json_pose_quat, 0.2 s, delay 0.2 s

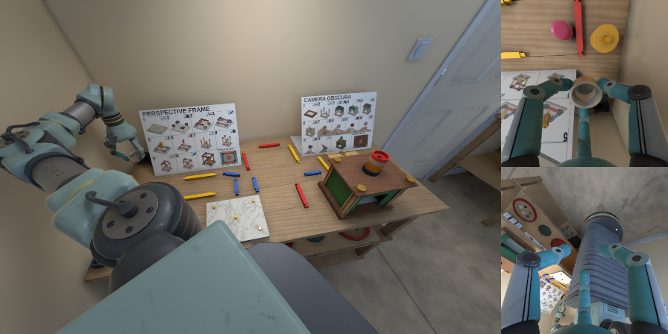R 336 -426 323, 0 29 -96, -100 0 0, 49, tips 0 -33 147, 28 16 147, -28 16 146. L 45 781 146, -2 -4 -100, -100 2 2, 43, tips 0 31 146, 25 -14 146, -25 -15 146. Base. Head 50 45. Camera 74 64 606, 45 54 -71, 77 -64 0
{"right": {"position": [0.336, -0.426, 0.323], "rotation": [0.103, -0.699, 0.700, 0.103], "gripper": 0.049, "thumb": [0.000, -0.033, 0.147], "index": [0.028, 0.016, 0.147], "middle": [-0.028, 0.016, 0.146]}, "left": {"position": [0.045, 0.781, 0.146], "rotation": [0.020, 0.699, -0.715, 0.008], "gripper": 0.043, "thumb": [0.000, 0.031, 0.146], "index": [0.025, -0.014, 0.146], "middle": [-0.025, -0.015, 0.146]}, "base": [0.000, 0.000, 0.000], "head": [0.871, 0.784]}

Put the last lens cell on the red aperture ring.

{"right": {"position": [0.336, -0.426, 0.322], "rotation": [0.104, -0.699, 0.700, 0.103], "thumb": [0.000, -0.032, 0.147]}, "left": {"position": [0.083, 0.724, 0.216], "rotation": [0.062, 0.662, -0.746, 0.028], "gripper": 0.029, "thumb": [0.000, 0.018, 0.142], "index": [0.009, -0.006, 0.140], "middle": [-0.009, -0.006, 0.140]}}
